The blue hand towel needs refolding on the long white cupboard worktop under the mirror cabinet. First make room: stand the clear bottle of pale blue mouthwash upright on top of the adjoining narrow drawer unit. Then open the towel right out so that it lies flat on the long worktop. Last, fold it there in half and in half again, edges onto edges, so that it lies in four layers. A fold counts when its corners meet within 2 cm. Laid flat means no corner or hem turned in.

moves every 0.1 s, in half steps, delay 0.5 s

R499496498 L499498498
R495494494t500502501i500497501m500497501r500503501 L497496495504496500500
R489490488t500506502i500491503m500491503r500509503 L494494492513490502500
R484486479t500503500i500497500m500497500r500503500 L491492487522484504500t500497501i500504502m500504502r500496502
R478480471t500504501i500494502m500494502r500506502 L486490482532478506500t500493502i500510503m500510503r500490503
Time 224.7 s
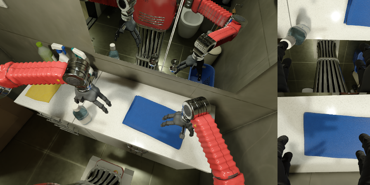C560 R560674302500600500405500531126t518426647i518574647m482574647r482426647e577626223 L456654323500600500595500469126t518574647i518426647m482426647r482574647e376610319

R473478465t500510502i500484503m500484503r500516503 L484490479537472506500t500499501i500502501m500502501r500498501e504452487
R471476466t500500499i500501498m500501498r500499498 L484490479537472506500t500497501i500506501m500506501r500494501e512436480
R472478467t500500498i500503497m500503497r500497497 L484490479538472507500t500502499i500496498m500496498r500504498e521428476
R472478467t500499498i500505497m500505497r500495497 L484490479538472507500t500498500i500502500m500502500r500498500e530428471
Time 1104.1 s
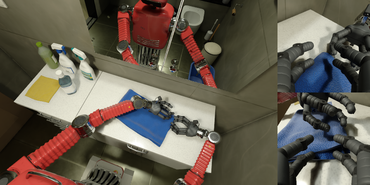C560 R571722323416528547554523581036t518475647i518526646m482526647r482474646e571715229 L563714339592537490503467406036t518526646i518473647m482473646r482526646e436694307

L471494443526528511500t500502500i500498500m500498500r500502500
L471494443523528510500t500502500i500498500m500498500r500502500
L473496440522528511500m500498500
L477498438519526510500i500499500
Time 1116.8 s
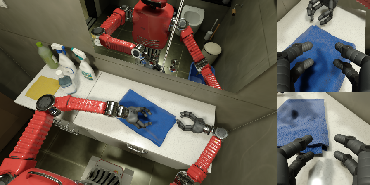C560 R581719328423537551555501583040t518472647i518528647m482528647r482472647e572706238 L525699320582557499499499400041t518528647i518471647m482472646r482528646e395675327

R492470493494536492500m500501500r500499500 L460496597500484504500t500498500i500504500m500504500r500496500e474492502
R492470493492536493500i500501500 L463496594500484504500t500492498i500512497m500512497r500488497
R492470493492538493500 L465496585499484503500t500501501i500499501m500499501r500501501
R493478495491538496500 L477496559501490502500t500498500i500503500m500503500r500497500
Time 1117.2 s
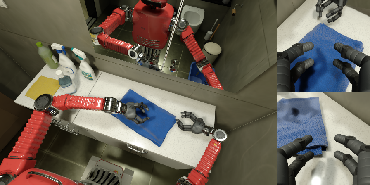C560 R581717328430542558564501577040t518472647i518528647m482528647r482472647e573708231 L521699329581558504505500400035t518526646i518474646m482474646r482526646e393675328

R492484497492536497500 L487498532501494502500t500504502i500493502m500494502r500506502
R492490497492536502500 L495498512
R492496497492536506500e504492469 L496496502
R493500499493536508500
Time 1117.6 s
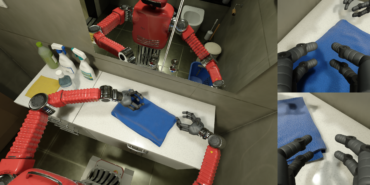C560 R580711327450549571582501557042t518471647i518529647m482529647r482471647e577709216 L513699350578561512516499401020t518519645i518484645m482483644r482517644e387674328

R492502502493536508500
R491502500493538508500
R491502500491538509500
R493500499491536509500
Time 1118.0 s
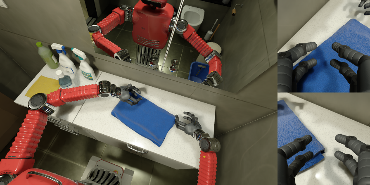C560 R579709327471555579595504532042t518471647i518529647m482529647r482471647e580705206 L511699356577562515520499402028t518522647i518479646m482478646r482522646e386674328

R494500501493536508500
R492500502493538508500
R490500503493538508500
R492500502491538509500
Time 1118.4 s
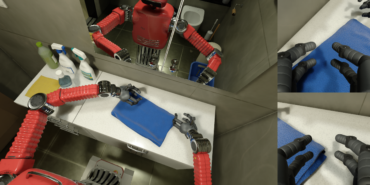C560 R578710328489558581599510506042t518471647i518529647m482529647r482471647e580704203 L511699356577562516520500402029t518522647i518478646m482478646r482522646e386674328

R494502501491536509500
R493504499494534510500
R493508499497530511500t500499500i500501500m500501500r500499500
R497514499502522517500
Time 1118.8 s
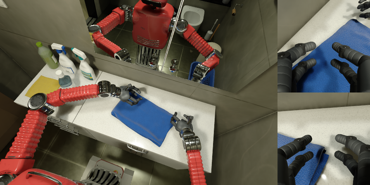C560 R577711328507562578596516478042t518471647i518529647m482529647r482471647e580704205 L511699356577562516520500402029t518522647i518478646m482478646r482522646e386674328

R501522497508512520500
R503524496510504520500
R503518496510502515500
R501508497506500508500
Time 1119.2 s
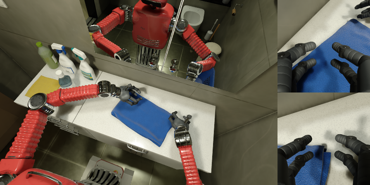C560 R576713329522567571586521454043t518471647i518529647m482529647r482471647e579707213 L511699356577562516520500402029t518522647i518478646m482478646r482522646e386674328

R501502497502500504500
hold
hold
hold
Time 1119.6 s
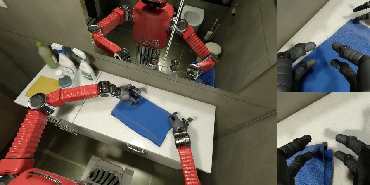C560 R576718328518566573578535448044t518470647i518530647m482530647r482470647e578710212 L511699356577562516520500402029t518522647i518478646m482478646r482522646e386674328

R499500498504500503500
R499504498505500506500
R499508498507500510500
R499508498508500512500t500501500i500498500m500499500r500502500
R497504499506500511500t500504499i500495499m500495499r500505499
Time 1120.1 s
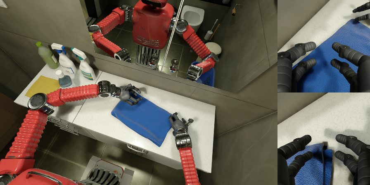C560 R576719328517566574577538449044t518470647i518530647m482530647r482470647e578710210 L511699356577562516520500402029t518522647i518478646m482478646r482522646e386674328

R497498499505500509500t500502500i500499500m500499500r500501500
R496496500506500508500t500502500i500497500m500497500r500503500
R497496499506500508500t500507498i500491498m500491498r500509498
R497496499506500508500t500502500i500498500m500498500r500502500
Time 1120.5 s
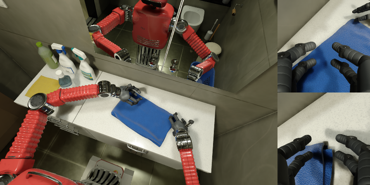C560 R576720328514563576575544450044t518470647i518530647m482530647r482470647e578711208 L511699356577562516520500402029t518522647i518478646m482478646r482522646e386674328

R496494502506500508500t500505499i500494499m500494499r500506499
R496494502505500509500t500499501i500502501m500501501r500498501
R496494500504500507500t500502500i500497500m500497500r500503500
R496496500505500504500t500507498i500489497m500489497r500511497
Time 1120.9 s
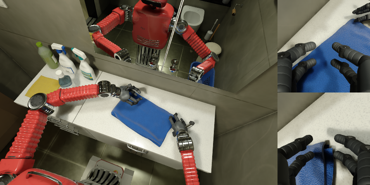C560 R576721329509561579572551452038t518473647i518527646m482527646r482473646e577712206 L511699356577562516520500402029t518522647i518478646m482478646r482522646e386674328

R496496500504498503500t500500501i500500501m500500501r500500501
hold
R499496498501500502500m500506502
Rt500499500
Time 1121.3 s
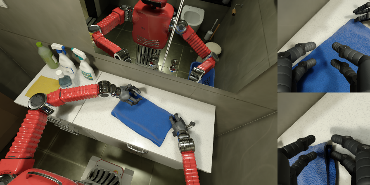C560 R575720329506559581569556454029t518477646i518522646m482522646r482478646e577713205 L511699356577562516520500402029t518522647i518478646m482478646r482522646e386674328

hold
hold
hold
R499496498498500496500t500499500i500501500m500501500r500499500
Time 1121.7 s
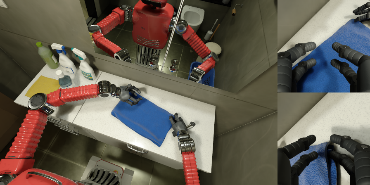C560 R574720330504557582568559456027t518478647i518521646m482521646r482479646e577713204 L511699356577562516520500402029t518522647i518478646m482478646r482522646e386674328

R501496497496500493500t500498500i500502500r500498500
R503496496494500492500t500497500i500504500m500503500r500496500
R504496495493500490500t500499500i500502500m500501500r500498500
R506496495492500488500t500496500i500504500m500504500r500496500
R504494495493500486500t500499500i500501500m500502500r500499500
R503492496493500486500t500497500i500503500m500504500r500497500
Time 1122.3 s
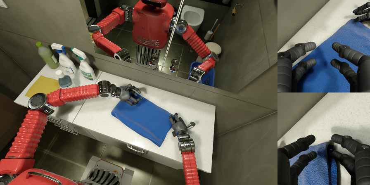C560 R575720330505558582568558455029t518477647i518522647m482523647r482478647e577713204 L511699356577562516520500402029t518522647i518478646m482478646r482522646e386674328

R501490497491500487500t500499500m500501500
R499490498490500485500m500501500
R497486499490500485500i500500499
R496486500492500488500
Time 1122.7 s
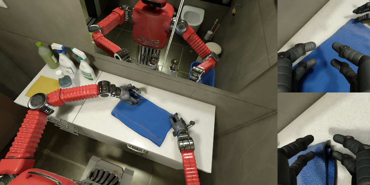C560 R576720329510561578572550452036t518474647i518526647m482526647r482474647e577712206 L511699356577562516520500402029t518522647i518478646m482478646r482522646e386674328

R497488499494500492500r500501500
R499494498497500495500
Ri500500501
hold
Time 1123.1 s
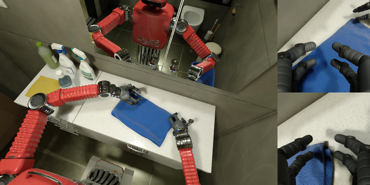C560 R576719328515565575576540450040t518472647i518528647m482528647r482472647e578710209 L511699356577562516520500402029t518522647i518478646m482478646r482522646e386674328

hold
R496496505502500504500
R491498509504500507500r500499500
R489502510506500508500
